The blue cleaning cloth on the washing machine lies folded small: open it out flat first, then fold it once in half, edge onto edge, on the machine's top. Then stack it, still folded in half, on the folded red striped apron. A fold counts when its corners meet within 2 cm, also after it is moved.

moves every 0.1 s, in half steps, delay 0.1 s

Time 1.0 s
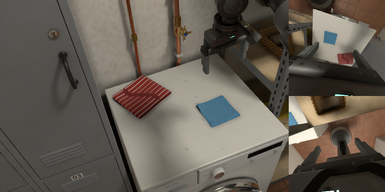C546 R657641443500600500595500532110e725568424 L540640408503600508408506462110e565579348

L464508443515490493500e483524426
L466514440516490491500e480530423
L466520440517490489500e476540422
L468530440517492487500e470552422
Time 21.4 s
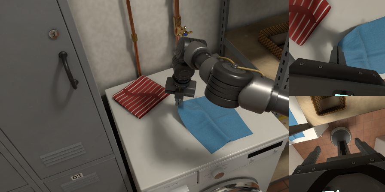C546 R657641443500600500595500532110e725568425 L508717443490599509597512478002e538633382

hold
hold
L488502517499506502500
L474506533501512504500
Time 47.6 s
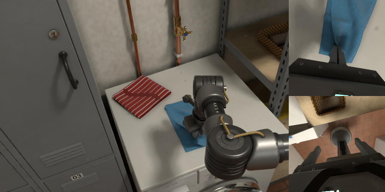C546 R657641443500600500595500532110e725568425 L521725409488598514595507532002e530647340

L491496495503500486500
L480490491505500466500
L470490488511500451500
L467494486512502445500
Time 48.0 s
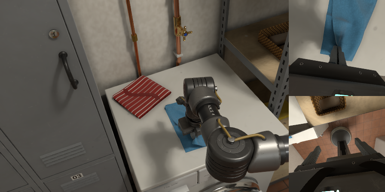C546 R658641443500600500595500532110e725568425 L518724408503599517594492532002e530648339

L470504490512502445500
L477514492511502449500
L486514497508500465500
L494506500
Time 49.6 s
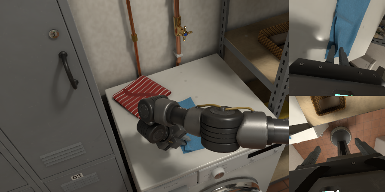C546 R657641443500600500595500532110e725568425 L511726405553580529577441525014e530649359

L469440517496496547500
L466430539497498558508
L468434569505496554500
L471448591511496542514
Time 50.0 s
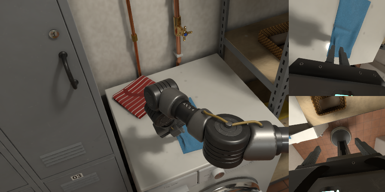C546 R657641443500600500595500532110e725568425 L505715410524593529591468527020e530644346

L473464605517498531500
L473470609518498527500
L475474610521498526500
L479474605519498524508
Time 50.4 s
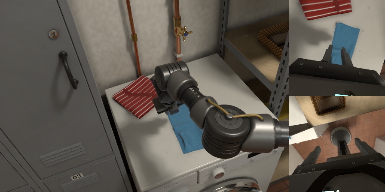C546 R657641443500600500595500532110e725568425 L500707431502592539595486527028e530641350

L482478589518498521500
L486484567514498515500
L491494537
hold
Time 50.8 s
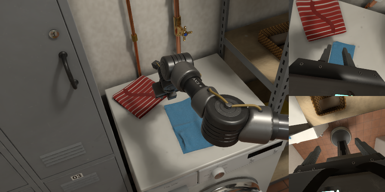C546 R657641443500600500595500532110e725568425 L496703447490587549596495527036e531640358

L500500500
hold
hold
R502504501 L500504500
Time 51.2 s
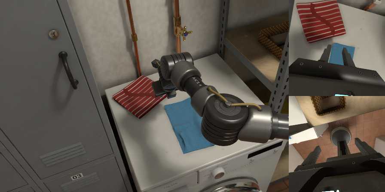C546 R657641443500600500595500532110e725568425 L496703448490587549596496527036e531640359

R500516500e501516496 L500516500e501510498
R500534500e499534496 L501534498e501526498
R500550500e500548500 L500548500e501544498
R500556500e500550506 L500558500e499552497
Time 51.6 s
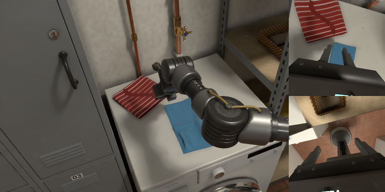C546 R657645443500600500595500533110e725571425 L496708447490587549596496527036e531643359

R500552500e501548504 L500554500e499550497
R502546501e501546503 L502546501e501546498
R502542501e501544498 L502540501e500544500
R503538499e499542496 L502536501e500542500
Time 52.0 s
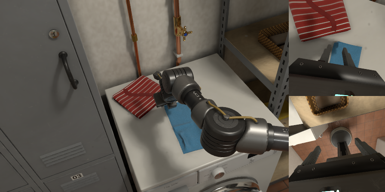C546 R657656443500600500595500532110e725581426 L496719448490587549596496527036e531653359

R500526500e499536491 L500524500e501532498
L500510500
hold
hold
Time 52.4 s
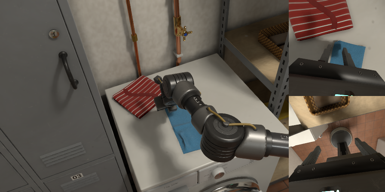C546 R657660443500600500595500532110e725588424 L496723448490587549596496527036e531659359

hold
hold
L498514506
L497526509
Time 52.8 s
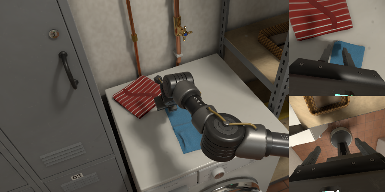C546 R657660443500600500595500532110e725587424 L496723448490587549596496527036e531659359

L499532508
L501528504
L504518501
L508506503502500501491
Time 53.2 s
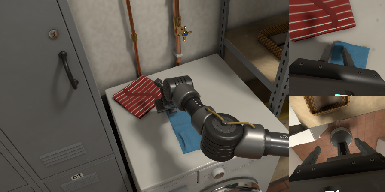C546 R657660443500600500595500532110e725587424 L496729449490587549596496527036e531661360

L510500501
L510500501500500500482
L509500503
L509500503500500500490
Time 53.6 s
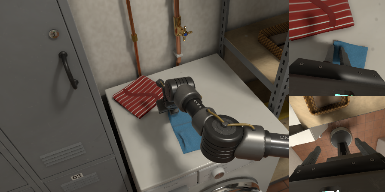C546 R657660443500600500595500532110e725587424 L497729449490586549596496527019e531661360

L509502503
L510502501500500500495
hold
hold
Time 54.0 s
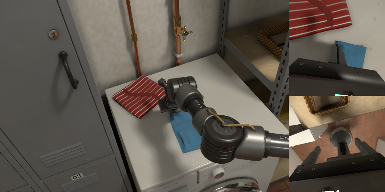C546 R657660443500600500595500532110e725587424 L499729450490586550596496527003e531661359

R500500500
hold
L502502501500500500490
L502500501
L501490503
L502480505
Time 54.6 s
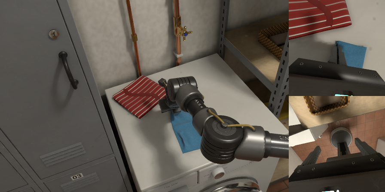C546 R657660443500600500595500532110e725587424 L500729450490586550596496527002e531662359

L504472506
L505472504
L503482503
hold
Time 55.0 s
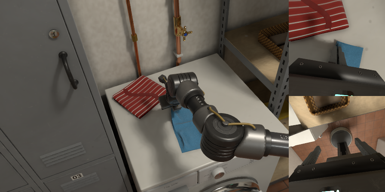C546 R657660443500600500595500532110e725587424 L500724451490586550596496527002e531660360

hold
hold
hold
L500480519500498506500
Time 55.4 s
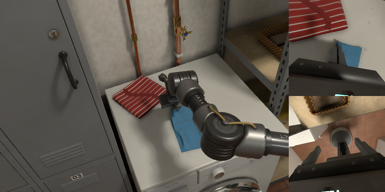C546 R657660443500600500595500532110e725587424 L500724451490586550596496527002e531659360

L498464542502496511500
L499460570506490513500
L500470587511486512500
L501482596514484509500
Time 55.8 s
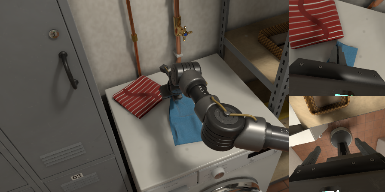C546 R657660443500600500595500532110e725587424 L500718461482584551595501531002e532657366

L501488597516484508500
L496492598516482508500
L492496599516480510500e528504577
L483498598518478510500
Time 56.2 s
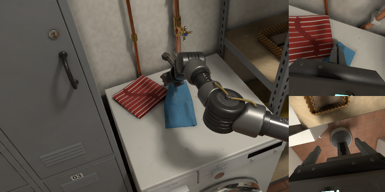C546 R657660443500600500595500532110e725587424 L500715480472577557591502542002e536657380

L472498594520476511500
L454500584521474512500
L437502572523472514500
L420502542523472514500
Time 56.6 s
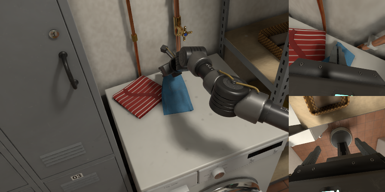C546 R657660443500600500595500532110e725587425 L493715498457567560582502557002e544660397

L409500511521474513500
L405498482520476511500
L405500463518478510500
L410504448512478508500
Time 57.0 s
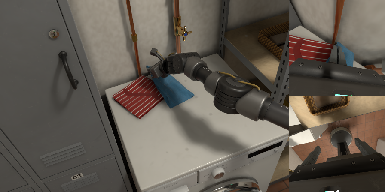C546 R657660443500600500595500532110e725587425 L478715501443556560573500569002e549668405

L417506440507480504500
L425506436504482501500
L428510431504482501500
L436512427504482501500
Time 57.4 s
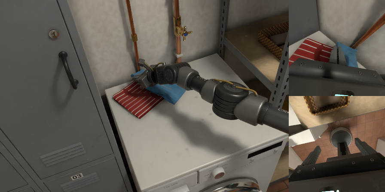C546 R657660443500600500595500532110e725587425 L459717488433551554561497579002e547673404

L442512427503484499500
L449512432501486498500
L459512441501488498500
L466512450500488500500
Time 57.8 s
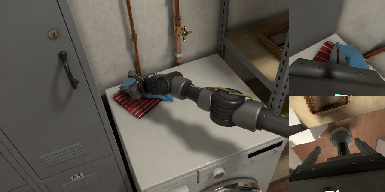C546 R657660443500600500595500532110e725587425 L448719474428550548553496585002e544676399

L471510456500490500500
L483508471
hold
L501500498
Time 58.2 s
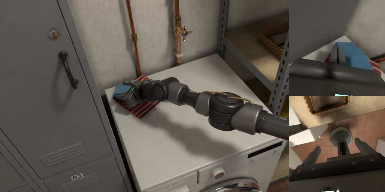C546 R657660443500600500595500532110e725587425 L443721467425550544548495587002e543677397

hold
hold
L500502500500500500510
L500502500500500500519
hold
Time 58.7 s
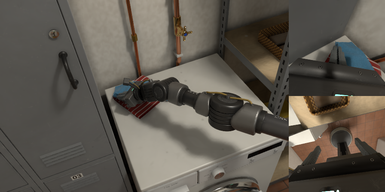C546 R657660443500600500595500532110e725587425 L443721467425550544548495587002e542677396

L502494501
L505476498
L511454493500500500506
L520438484498500499500
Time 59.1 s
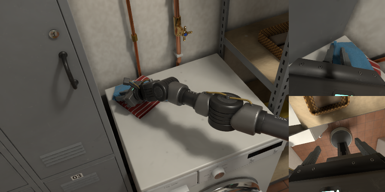C546 R657660443500600500595500532110e725587425 L443721467425550544548496587021e542676395

L533432477495502496512
L555434464488508492500e472430421
L573436453481512487512
L585438444477512486500
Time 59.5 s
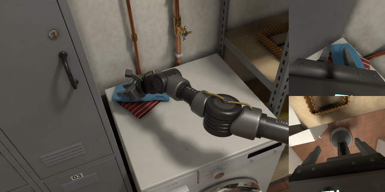C546 R657660443500600500595500532110e725587425 L450708463427554543550498587039e536664381

L587436443477514486512
L585438442478514484500
L582442446478512484506
L568452456481510487500
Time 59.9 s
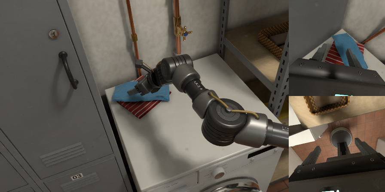C546 R657660443500600500595500532110e725587424 L467695451437566541558505581063e533653366

L551464467484508490500
L529480483
hold
L502500501499500497500
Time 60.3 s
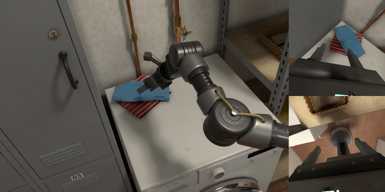C546 R657660443500600500595500532110e725587424 L478687444443573537563509577069e534648362

hold
hold
hold
hold
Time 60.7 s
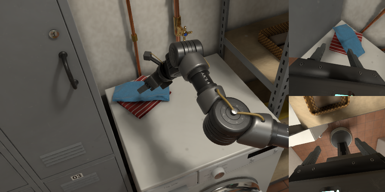C546 R657660443500600500595500532110e725587424 L478687444444574537563509577069e534648363

hold
hold
hold
hold
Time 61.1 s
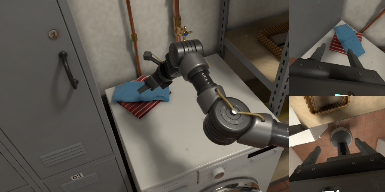C546 R657660443500600500595500532110e725587424 L478688444444574537563509577069e534648363

hold
hold
hold
hold
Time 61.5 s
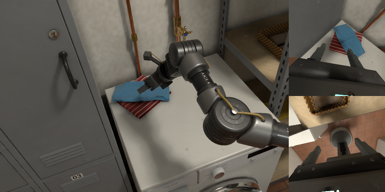C546 R657660443500600500595500532110e725587424 L478687444444574537563509577069e534648363

done
